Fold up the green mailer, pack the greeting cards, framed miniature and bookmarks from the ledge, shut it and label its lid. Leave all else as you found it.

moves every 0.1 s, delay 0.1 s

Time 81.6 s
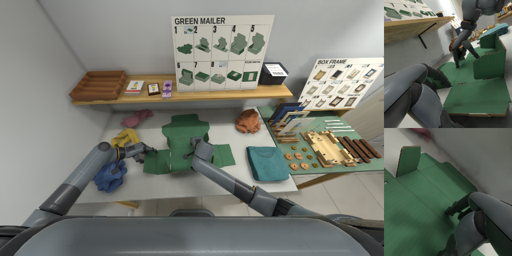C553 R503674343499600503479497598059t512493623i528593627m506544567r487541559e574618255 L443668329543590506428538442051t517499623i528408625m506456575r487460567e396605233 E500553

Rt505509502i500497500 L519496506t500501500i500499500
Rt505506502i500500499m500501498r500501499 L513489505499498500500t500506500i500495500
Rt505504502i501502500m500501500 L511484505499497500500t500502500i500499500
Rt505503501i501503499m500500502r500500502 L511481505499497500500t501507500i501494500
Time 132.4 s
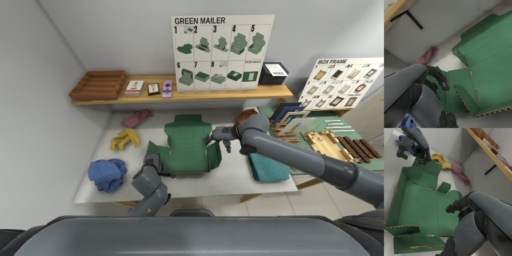C553 R530635328500600500413500549068t517487622i528601625m506544575r487541567e616585256 L457655309498600505529506404025t517482607i526426609m506456575r487460567e420611204 E500553

Re479537483
Re484525489
hold
hold
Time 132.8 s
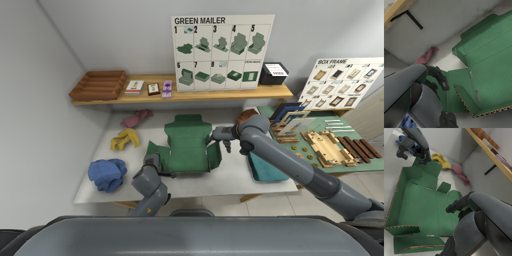C553 R530635328500600500413500549068t517487622i528601625m506544575r487541567e610596251 L457655309498600505529506404025t517482607i526426609m506456575r487460567e420611204 E500553

hold
hold
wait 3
Rt500498500i501507498m500500502
Rt500492497i501514494m500506515r500500507
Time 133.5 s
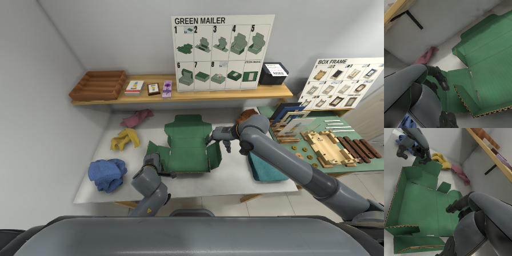C553 R530636328500600500413500549068t517487622i529601625m506544575r487541567e610596251 L457655309498600505529506404025t517482607i526426609m506456575r487460567e420611204 E500553

Rt500484492i502520490m500531536r500512531
Rt500481489i503522485m500560536r496552547
Rt500484488i502515488m500572518r493580531
Ri501511489m500559496r493576504
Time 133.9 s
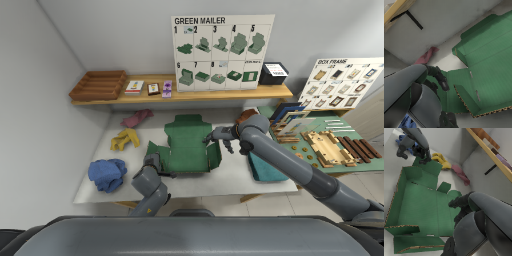C553 R530636328500600500413500549096t517470613i531622615m506586616r485569611e610596251 L457655309498600505529506404025t517482607i526426609m506456575r487460567e420611204 E500553

Rt500496495m500529491
Rm500512494
Ri500499501m500502500r500502499
R487504499t500505504i499494505m500497504r500495504
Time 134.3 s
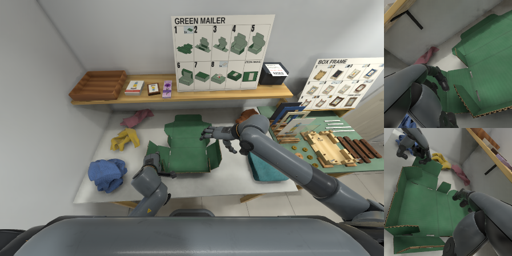C553 R530635328500600500413500549096t517464607i532630606m506630608r480629605e610596251 L457655309498600505529506404025t517482607i526426609m506456575r487460567e420611204 E500553

R467509497
R453513497t500508508i499490508m500491508r501491508
R450515496500499500500t500512508i499488509m500488509r501489508
R456525496t500513507i499488508m500487508r501488508
